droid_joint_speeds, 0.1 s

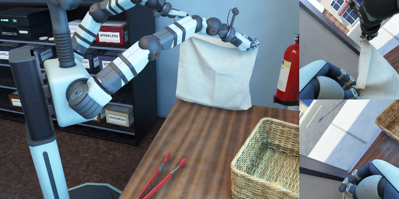R joints 127 2 26 32 43 -20 94, 784 -260 366, 97 21 -12, 9 -78 -62, 0, tips 10 50 98, 17 39 102, 2 50 108, -11 41 102. L joints 142 7 73 64 54 -18 -42, 588 -37 387, 27 -18 -94, -85 41 -33, 0, tips 13 -37 103, 18 -47 105, 4 -45 104, -10 -42 102. Torso joints 604. Camera -61 -1083 673, 36 81 -46, 91 -42 -4

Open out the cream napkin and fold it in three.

[-0.24, -0.01, 0.08, -0.20, -0.42, 0.20, 0.04, 1.00, 0.000, 0.000, 0.000, 0.000, 0.000, 0.000, 0.000, 0.000, 0.000, 0.000, 0.000, 0.000, -0.02, -0.15, -0.24, -0.30, 0.06, -0.06, -0.12, 1.00, 0.000, 0.000, 0.000, 0.000, 0.000, 0.000, 0.000, 0.000, 0.000, 0.000, 0.000, 0.000, 0.000]
